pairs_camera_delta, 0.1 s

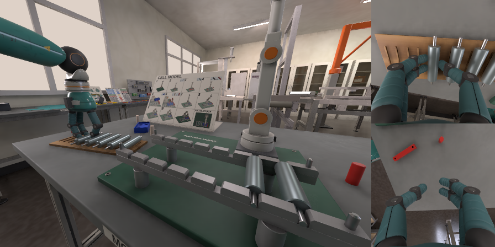R 395 -61 111, 0 97 26, 48 -23 85, 24, tips 0 -21 145, 12 20 146, -12 19 146. L -330 44 421, 0 97 26, 97 6 -23, 18, tips 0 18 145, 12 -17 146, -12 -17 146. Base. Head -2 15. Camera 162, 0 -97 -26

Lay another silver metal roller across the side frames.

R: position x=+0 y=+0 z=+0 grip=+1 thumb thumb_x=+0 thumb_y=+0 thumb_z=+0 index index_x=+0 index_y=+0 index_z=+0 middle middle_x=+0 middle_y=+1 middle_z=+0 | L: position x=-1 y=+0 z=+0 rotation rx=+0.0 ry=-0.1 rz=+0.1 grip=-17 thumb thumb_x=+0 thumb_y=-25 thumb_z=-13 index index_x=+0 index_y=+19 index_z=-8 middle middle_x=+0 middle_y=+20 middle_z=-9
